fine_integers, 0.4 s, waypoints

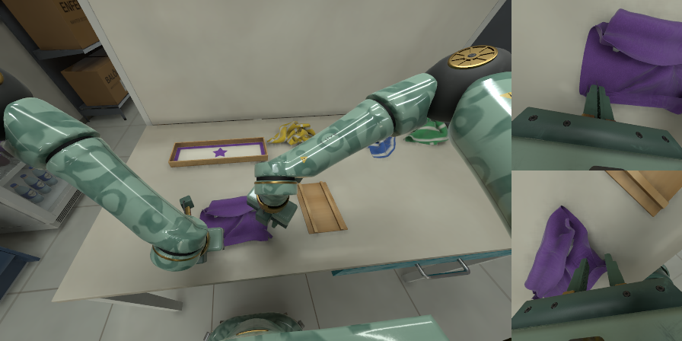R 382 -65 852, 9 -1 -100, -63 -77 -5, 30. L 348 108 819, 31 1 -95, 1 -100 0, 2. Base. Head -6 49. Camera 169 -8 1309, 66 -6 -75, -10 -100 0
38245,-6520,85197,-29327,10520,-1449,3005,34810,10833,81935,-30979,-74,-4928,195,0,0,0,-973,8498

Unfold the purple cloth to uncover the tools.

40219,-5875,85371,-27525,14593,-871,3005,34822,10840,81880,-30978,-69,-4932,146,-5,14,3,-965,8498
